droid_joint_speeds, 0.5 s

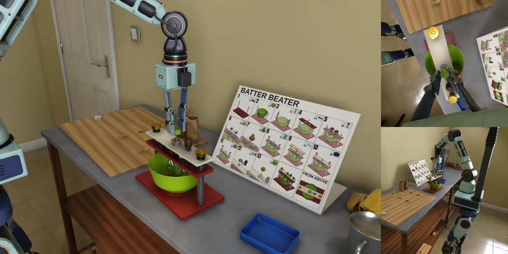R joints 14 31 -27 92 16 61 51, 466 -285 219, 0 1 -100, 99 -11 0, 24. Torso joints 435. Base. Camera -59 -905 559, 63 67 -39, 73 -68 0

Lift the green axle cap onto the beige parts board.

[-0.06, -0.10, -0.02, 0.01, -0.04, 0.07, 0.06, 1.00, 0.000, 0.000, 0.000, 0.000]
